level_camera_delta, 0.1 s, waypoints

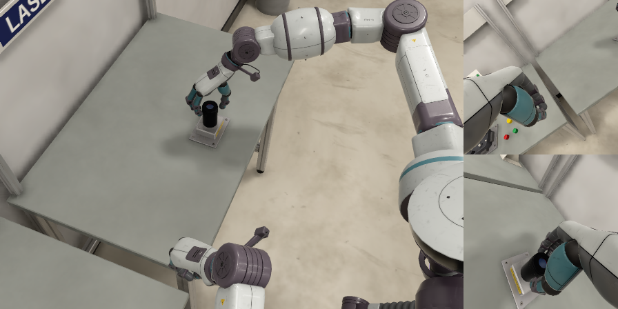R -24 1126 975, 1 100 1, -96 1 -30, 58, tips 21 19 153, 30 97 155, 6 97 154. L -44 1010 376, -1 100 1, 89 1 -46, 0, tips 21 -51 153, 30 -66 154, 6 -64 154. Camera 1243, 3 82 57, 100 -4 0

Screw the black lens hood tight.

R499500500498450500499t500500500i500501500m500500500 L500500500499502499500t501497499i500502500m500501501
